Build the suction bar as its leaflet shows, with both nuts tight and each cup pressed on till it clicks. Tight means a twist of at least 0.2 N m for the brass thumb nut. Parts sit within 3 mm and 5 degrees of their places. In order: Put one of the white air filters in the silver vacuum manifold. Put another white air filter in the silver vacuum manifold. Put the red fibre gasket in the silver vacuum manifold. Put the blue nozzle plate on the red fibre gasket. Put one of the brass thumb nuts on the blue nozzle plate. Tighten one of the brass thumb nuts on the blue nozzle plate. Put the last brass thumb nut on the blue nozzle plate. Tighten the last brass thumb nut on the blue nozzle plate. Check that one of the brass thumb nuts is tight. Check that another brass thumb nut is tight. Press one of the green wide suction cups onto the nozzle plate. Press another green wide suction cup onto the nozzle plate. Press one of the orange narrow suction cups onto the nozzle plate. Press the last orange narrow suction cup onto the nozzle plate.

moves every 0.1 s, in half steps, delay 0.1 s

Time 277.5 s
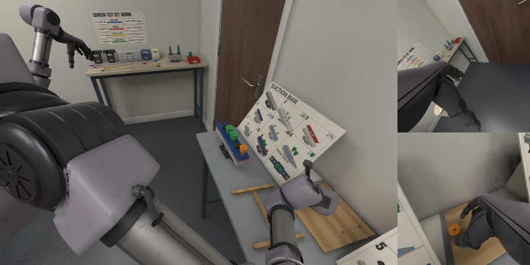C538 R603640344520573565591511460026t515519625i523575625m505544574r489540566l473538559e527587255 L363570475500600500464500407096t515512623i526395624m505394625r484394622l460398603e346581400

R499504503
R503514508
R503524515
R502530518
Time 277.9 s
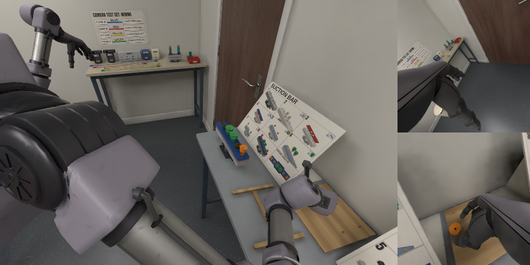C538 R604643346520573565591511461026t515519625i523575625m505544574r489540566l473538559e525592258 L363570475500600500464500407096t515512623i526395624m505394625r484394622l460398603e346581400

R504530517
R504524514
R502518511
R501508504
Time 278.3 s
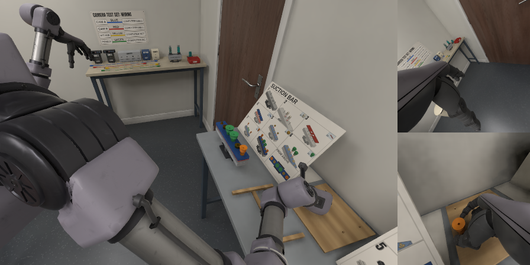C538 R604648349520573565591511461026t515519625i523575625m505544574r489540566l473538559e521598264 L363570475500600500464500407096t515512623i526395624m505394625r484394622l460398603e346581400

hold
R502500499t500501500
Rt500505500i500497500
Rt500508500i499493500
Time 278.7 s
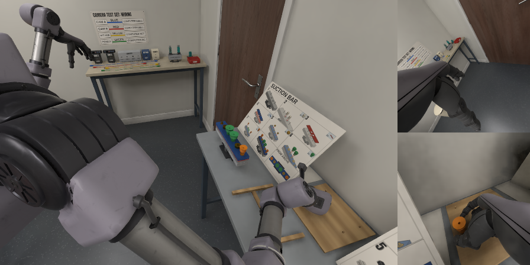C538 R605648349520573565591511460024t515520625i523574625m505544574r489540566l473538559e521598265 L363570475500600500464500407096t515512623i526395624m505394625r484394622l460398603e346581400

Rt500510500i499490500
Rt500510500i499489500
Rt500505500i500496500
Rt500501499
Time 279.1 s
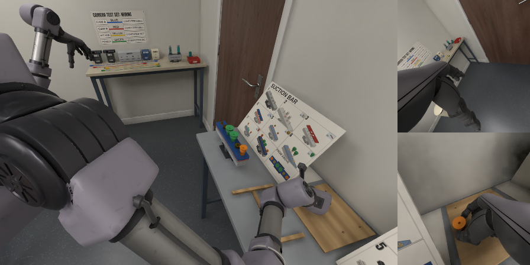C538 R605648349520573565591511460011t515529625i522565626m505544574r489540566l473538559e521598265 L363570475500600500464500407096t515512623i526395624m505394625r484394622l460398603e346581400

Rt501510497i499490497m500500499r500500499l500500499
Rt502519494i498481493m500500497r500500497l500500497
Rt503523492i498477491
Ri498479491m500500497r500500497l500500498
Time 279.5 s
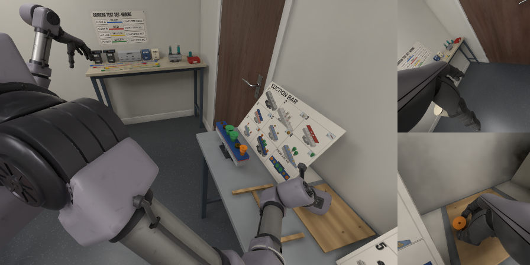C538 R605648349520573565591511460008t513531624i522563625m505544571r489540563l473538557e521598265 L363570475500600500464500407096t515512623i526395624m505394625r484394622l460398603e346581400

Rt505523492i498478491m500500497r500500497l500500498
Rm500500497l500500498
Rm500500497r500500497l500500498
hold
Rm500500497r500501497l500501498
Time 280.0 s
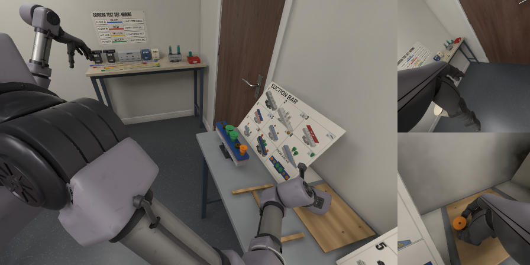C538 R605648349520573565591511460008t513531624i522563625m505544567r489540559l473538554e521598265 L363570475500600500464500407096t515512623i526395624m505394625r484394622l460398603e346581400

R500492500
R500480500t506523492m500500497l500501498
R493474493499502498500m500501498r500501499l500501498
R482474481499504496500
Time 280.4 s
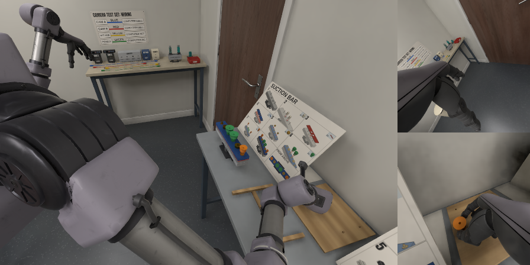C538 R604645349521573565591510460008t513531624i522563625m505544564r488541557l472539552e522596262 L363570475500600500464500407096t515512623i526395624m505394625r484394622l460398603e346581400

R461474471499498491500
R442468467498490487500m500500499r500501499l500501499
R428462486497482485500
R422460513499474484500
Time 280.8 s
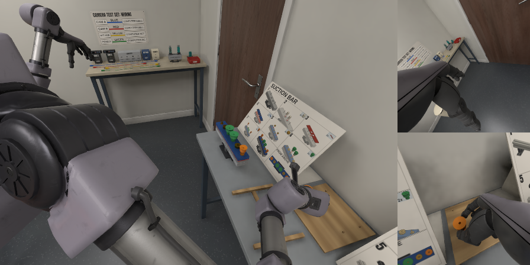C538 R593638343524572565594501465008t513531624i522563625m505545563r488542556l472540550e525585248 L363570475500600500464500407096t515512623i526395624m505394625r484394622l460398603e345581400

R426458545501472487500
R432458567502470489500
R444460581503472493500
R452462590502472496500
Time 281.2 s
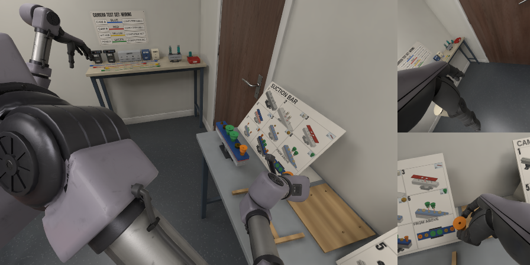C538 R578629356515570570599493485008t513531624i522563625m505545562r488542556l472540550e522588248 L363570475500600500464500407096t515512623i526395624m505394625r484394622l460398603e346581400

R460466594500474500500
R462468598501474502500
R463470599499472503500t507523492i498477491
R466474597498472504500
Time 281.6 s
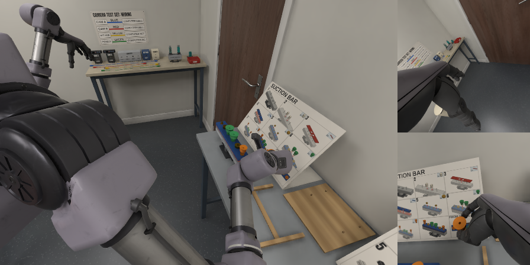C538 R568622377500570572600494505008t514531624i522563625m505545562r488542556l472540550e515604265 L363570475500600500464500407096t515512623i526395624m505394625r484394622l460398603e346581400

R469474600496470505500
R470476602496470505500
R467478602497470507500
R465482603496468508500
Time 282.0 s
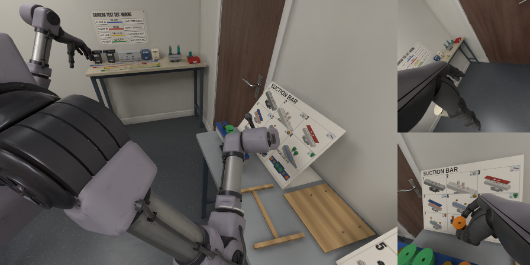C538 R560617399481571568596499528009t515530624i522563625m505545562r488542556l472540550e510611290 L363570475500600500465500407096t515512623i526395624m505394625r484394622l460398603e346581400

R466488600493466507500
R461490600493466507500
R455496598493466507500
R450504591493464504500
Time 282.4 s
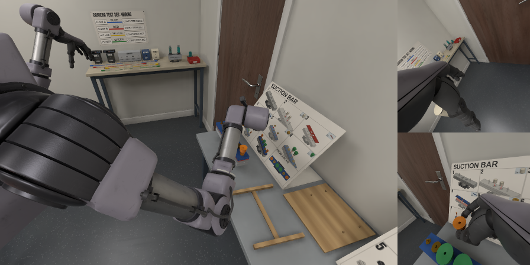C538 R550615421460572557585506551009t515530624i522563625m505545562r488542556l472540550e506607315 L363570475500600500465500407096t515512623i526395624m505394625r484394622l460398603e346581400

R445514583495464503500
R437524576495466503500
R443528555497474502500
R454528536498480501500
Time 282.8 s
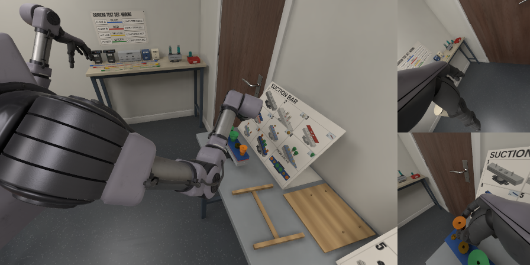C538 R537619437446573542570510571009t515530624i522563625m505545562r488542556l472540550e501602332 L363570475500600500465500407096t515512623i526395624m505394625r484394622l460398603e346581400

R471520517500488500500
hold
hold
hold
